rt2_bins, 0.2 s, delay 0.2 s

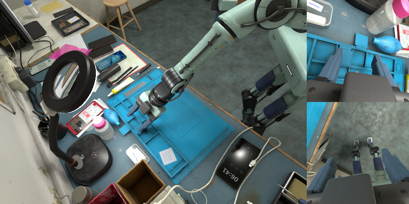R 362 23 226, 0 0 -100, 0 -100 0, 94. L 664 315 43, 64 27 -72, 66 -67 34, 61. Camera 506 630 627, 14 -56 -81, -99 -9 -11

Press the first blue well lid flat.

0 128 128 128 128 128 128 0 135 131 138 121 120 128 88
